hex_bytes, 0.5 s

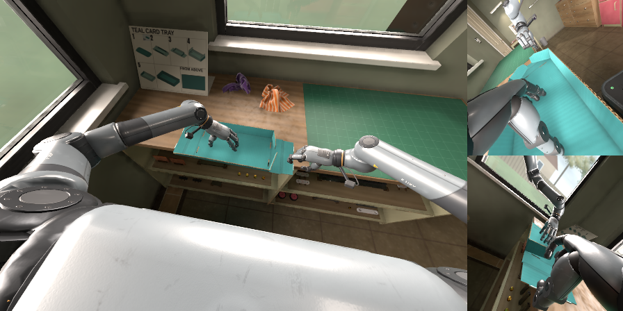R 256 576 292, -38 91 14, -84 -41 36, 28, tips 18 16 108, 27 77 109, 6 44 75, -13 40 67. L -51 606 404, 3 100 -1, -99 3 13, 96, tips 17 10 122, 29 -106 123, 6 -107 125, -18 -107 121. Base. Head 10 60. Camera 1423, 0 86 50, 100 0 0

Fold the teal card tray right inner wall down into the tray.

88F7988BA6CE8BF5EBB1E8008008008008008008008008008008008008008008008008008001BB800800800800800800800800800800800800800800800800800
